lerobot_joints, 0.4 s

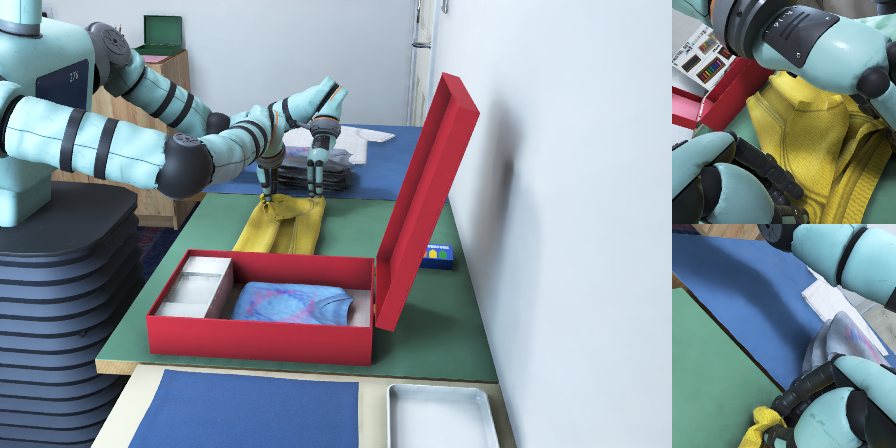R joints 86 12 -72 77 95 -60 5, 441 191 14, 0 0 -100, 0 100 0, 0, tips 12 35 103, 19 46 105, 4 46 105. L joints 48 32 -6 84 118 -124 -18, 540 195 33, 0 -6 -100, 0 100 -6, 6, tips 12 -31 105, 18 -49 106, 3 -50 106. Torso joints 180. Base. Camera 663 -1020 512, -6 91 -41, 100 7 2
{"right_j1.pos": 85.6, "right_j2.pos": 11.6, "right_j3.pos": -71.9, "right_j4.pos": 76.8, "right_j5.pos": 95.1, "right_j6.pos": -60.3, "right_j7.pos": 4.8, "right_grip.pos": 0, "right_thumb_x.pos": 12.3, "right_thumb_y.pos": 35.1, "right_thumb_z.pos": 102.6, "right_index_x.pos": 18.9, "right_index_y.pos": 46.1, "right_index_z.pos": 105.0, "right_middle_x.pos": 4.3, "right_middle_y.pos": 46.5, "right_middle_z.pos": 104.6, "left_j1.pos": 48.1, "left_j2.pos": 32.0, "left_j3.pos": -5.5, "left_j4.pos": 84.0, "left_j5.pos": 118.3, "left_j6.pos": -123.9, "left_j7.pos": -17.7, "left_grip.pos": 7, "left_thumb_x.pos": 12.4, "left_thumb_y.pos": -31.3, "left_thumb_z.pos": 104.7, "left_index_x.pos": 18.4, "left_index_y.pos": -49.3, "left_index_z.pos": 106.3, "left_middle_x.pos": 3.3, "left_middle_y.pos": -50.4, "left_middle_z.pos": 105.7, "t1.pos": 180.2, "forward.pos": 0.0, "left.pos": 0.0, "turn_left.pos": 0.0}

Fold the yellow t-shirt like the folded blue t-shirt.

{"right_j1.pos": 85.5, "right_j2.pos": 11.4, "right_j3.pos": -71.9, "right_j4.pos": 76.6, "right_j5.pos": 95.1, "right_j6.pos": -60.3, "right_j7.pos": 4.6, "right_grip.pos": 0, "right_thumb_x.pos": 16.4, "right_thumb_y.pos": 59.8, "right_thumb_z.pos": 89.6, "right_index_x.pos": 15.8, "right_index_y.pos": 26.6, "right_index_z.pos": 94.9, "right_middle_x.pos": 4.3, "right_middle_y.pos": 37.5, "right_middle_z.pos": 100.3, "left_j1.pos": 46.6, "left_j2.pos": 31.6, "left_j3.pos": -3.9, "left_j4.pos": 83.5, "left_j5.pos": 118.2, "left_j6.pos": -123.1, "left_j7.pos": -20.6, "left_grip.pos": 41, "left_thumb_x.pos": 12.4, "left_thumb_y.pos": -16.3, "left_thumb_z.pos": 104.7, "left_index_x.pos": 17.4, "left_index_y.pos": -62.3, "left_index_z.pos": 105.3, "left_middle_x.pos": 3.3, "left_middle_y.pos": -62.4, "left_middle_z.pos": 105.7, "t1.pos": 180.0, "forward.pos": 0.0, "left.pos": 0.0, "turn_left.pos": 0.0}
